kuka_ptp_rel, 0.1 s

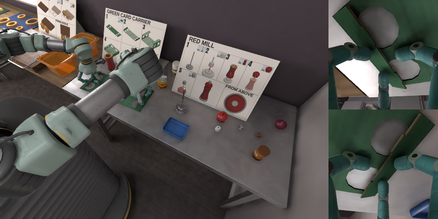R joints 97 19 -126 83 -108 80 -53, 550 -175 8, 0 -20 -98, 2 -98 20, 39, tips 0 -28 132, 24 12 132, -24 14 133. L joints 79 26 -95 84 -140 109 -65, 545 177 8, 0 20 -98, 1 -98 -20, 39, tips 0 28 132, 24 -13 132, -24 -13 133. Torso joints 329. Base. Camera 91 -525 682, 53 26 -81, 43 -90 0

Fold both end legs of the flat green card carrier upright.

R: PTP_REL {A1 0.13, A2 2.58, A3 1.10, A4 1.23, A5 0.55, A6 -1.53, A7 -0.78}
R: GRIP(47.8)
R: SET_thumb({thumb_x 0.0, thumb_y -1.6, thumb_z 0.0})
R: SET_index({index_x 1.4, index_y 1.2, index_z 0.0})
L: PTP_REL {A1 -0.54, A2 2.38, A3 1.83, A4 1.35, A5 1.09, A6 -1.57, A7 -0.48}
L: GRIP(48.1)
L: SET_thumb({thumb_x 0.0, thumb_y 1.6, thumb_z 0.0})
L: SET_index({index_x 1.8, index_y -1.6, index_z -0.1})
L: SET_middle({middle_x -1.7, middle_y -1.5, middle_z -0.1})
